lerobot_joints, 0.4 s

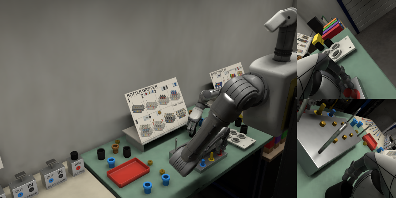R joints 42 41 -63 88 89 -49 -70, 591 -136 49, 17 5 -98, -25 97 0, 48, tips 13 19 134, 26 82 135, 7 83 136, -11 43 71. L joints 22 24 -75 116 27 -59 -1, 335 -78 51, 0 0 -100, -7 100 0, 15, tips 15 -32 135, 26 -63 135, 6 -63 136, -11 -46 60. Torso joints 914. Base. Camera -430 1126 1016, 69 -59 -42, -66 -75 -1
{"right_j1.pos": 42.2, "right_j2.pos": 41.3, "right_j3.pos": -63.3, "right_j4.pos": 87.9, "right_j5.pos": 88.6, "right_j6.pos": -49.4, "right_j7.pos": -70.4, "right_grip.pos": 46, "right_thumb_x.pos": 13.4, "right_thumb_y.pos": 18.9, "right_thumb_z.pos": 133.9, "right_index_x.pos": 26.0, "right_index_y.pos": 82.5, "right_index_z.pos": 135.3, "right_middle_x.pos": 7.1, "right_middle_y.pos": 83.0, "right_middle_z.pos": 135.6, "right_ring_x.pos": -10.7, "right_ring_y.pos": 43.3, "right_ring_z.pos": 71.1, "left_j1.pos": 21.7, "left_j2.pos": 23.5, "left_j3.pos": -74.9, "left_j4.pos": 115.6, "left_j5.pos": 27.0, "left_j6.pos": -58.9, "left_j7.pos": -1.5, "left_grip.pos": 15, "left_thumb_x.pos": 15.4, "left_thumb_y.pos": -31.7, "left_thumb_z.pos": 134.5, "left_index_x.pos": 26.2, "left_index_y.pos": -63.1, "left_index_z.pos": 135.3, "left_middle_x.pos": 6.1, "left_middle_y.pos": -63.3, "left_middle_z.pos": 135.8, "left_ring_x.pos": -11.2, "left_ring_y.pos": -46.1, "left_ring_z.pos": 60.5, "t1.pos": 913.6, "forward.pos": 0.0, "left.pos": 0.0, "turn_left.pos": 0.0}

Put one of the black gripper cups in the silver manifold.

{"right_j1.pos": 42.2, "right_j2.pos": 41.2, "right_j3.pos": -63.3, "right_j4.pos": 87.8, "right_j5.pos": 88.6, "right_j6.pos": -49.4, "right_j7.pos": -70.5, "right_grip.pos": 23, "right_thumb_x.pos": 14.5, "right_thumb_y.pos": 23.8, "right_thumb_z.pos": 133.9, "right_index_x.pos": 26.0, "right_index_y.pos": 74.8, "right_index_z.pos": 135.3, "right_middle_x.pos": 7.1, "right_middle_y.pos": 73.8, "right_middle_z.pos": 135.6, "right_ring_x.pos": -10.8, "right_ring_y.pos": 43.6, "right_ring_z.pos": 70.3, "left_j1.pos": 22.5, "left_j2.pos": 23.8, "left_j3.pos": -75.1, "left_j4.pos": 115.7, "left_j5.pos": 28.4, "left_j6.pos": -58.8, "left_j7.pos": -2.3, "left_grip.pos": 18, "left_thumb_x.pos": 15.3, "left_thumb_y.pos": -29.5, "left_thumb_z.pos": 134.0, "left_index_x.pos": 26.3, "left_index_y.pos": -66.3, "left_index_z.pos": 135.1, "left_middle_x.pos": 5.7, "left_middle_y.pos": -66.7, "left_middle_z.pos": 135.5, "left_ring_x.pos": -11.1, "left_ring_y.pos": -45.4, "left_ring_z.pos": 60.9, "t1.pos": 913.6, "forward.pos": 0.0, "left.pos": 0.0, "turn_left.pos": 0.0}
